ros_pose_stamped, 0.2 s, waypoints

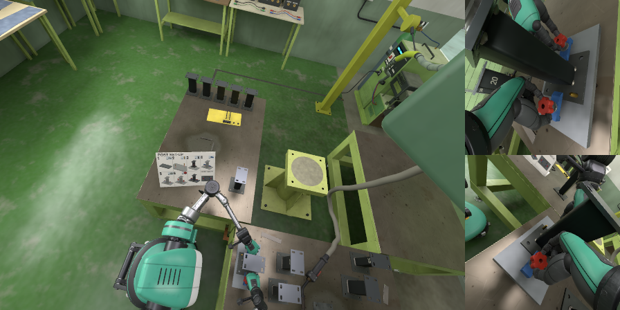R 567 39 73, 0 0 -100, -24 97 0, 19, tips 16 23 124, 16 69 125, 6 44 65, -10 43 57, -22 42 52. L 570 213 72, 18 18 -97, -69 72 0, 19, tips 15 -22 124, 15 -68 125, 7 -45 65, -10 -43 57, -22 -41 52. Base. Camera 278 17 1475, 3 54 -84, 98 16 14
right_pose: {position: {x: 0.5670, y: 0.0392, z: 0.0727}, orientation: {x: -0.119, y: 0.993, z: -0.002, w: 0.001}}
right_gripper: {position: 0.0189}
right_thumb: {thumb_x: 0.0155, thumb_y: 0.0226, thumb_z: 0.1244}
right_index: {index_x: 0.0155, index_y: 0.0688, index_z: 0.1252}
right_middle: {middle_x: 0.0064, middle_y: 0.0442, middle_z: 0.0649}
right_ring: {ring_x: -0.0098, ring_y: 0.0428, ring_z: 0.0574}
right_little: {little_x: -0.0216, little_y: 0.0415, little_z: 0.0521}
left_pose: {position: {x: 0.5703, y: 0.2126, z: 0.0716}, orientation: {x: -0.371, y: 0.920, z: 0.049, w: 0.120}}
left_gripper: {position: 0.0192}
left_thumb: {thumb_x: 0.0150, thumb_y: -0.0224, thumb_z: 0.1244}
left_index: {index_x: 0.0152, index_y: -0.0685, index_z: 0.1252}
left_middle: {middle_x: 0.0067, middle_y: -0.0446, middle_z: 0.0650}
left_ring: {ring_x: -0.0098, ring_y: -0.0427, ring_z: 0.0573}
left_little: {little_x: -0.0220, little_y: -0.0409, little_z: 0.0522}
base: {forward: 0.0000, left: 0.0000, turn_left: 0.000}

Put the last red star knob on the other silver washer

right_pose: {position: {x: 0.5664, y: 0.0397, z: 0.0712}, orientation: {x: -0.119, y: 0.993, z: -0.002, w: 0.001}}
right_gripper: {position: 0.0040}
right_thumb: {thumb_x: 0.0157, thumb_y: 0.0289, thumb_z: 0.1233}
right_index: {index_x: 0.0161, index_y: 0.0636, index_z: 0.1242}
right_middle: {middle_x: 0.0064, middle_y: 0.0442, middle_z: 0.0650}
right_ring: {ring_x: -0.0099, ring_y: 0.0428, ring_z: 0.0573}
right_little: {little_x: -0.0212, little_y: 0.0415, little_z: 0.0523}
left_pose: {position: {x: 0.5705, y: 0.2125, z: 0.0692}, orientation: {x: -0.371, y: 0.920, z: 0.049, w: 0.120}}
left_gripper: {position: 0.0038}
left_thumb: {thumb_x: 0.0151, thumb_y: -0.0280, thumb_z: 0.1235}
left_index: {index_x: 0.0159, index_y: -0.0627, index_z: 0.1240}
left_middle: {middle_x: 0.0067, middle_y: -0.0446, middle_z: 0.0652}
left_ring: {ring_x: -0.0099, ring_y: -0.0428, ring_z: 0.0573}
left_little: {little_x: -0.0217, little_y: -0.0408, little_z: 0.0523}
base: {forward: 0.0000, left: -0.0001, turn_left: 0.000}
